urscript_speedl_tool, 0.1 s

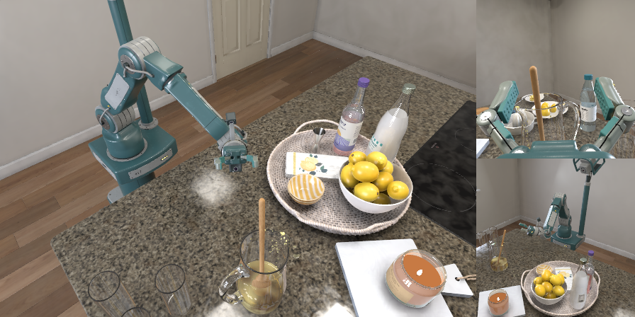R -6 486 477, 8 -44 -89, -100 0 -8, 70. Base. Camera 776, -1 70 72, 100 1 0

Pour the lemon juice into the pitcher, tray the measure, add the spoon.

speedl(in_tool([0.049, 0.026, -0.015, -0.02, -0.03, 0.05]), a=5)
rq_move(0)
set_base([0.000, 0.000, 0.00])
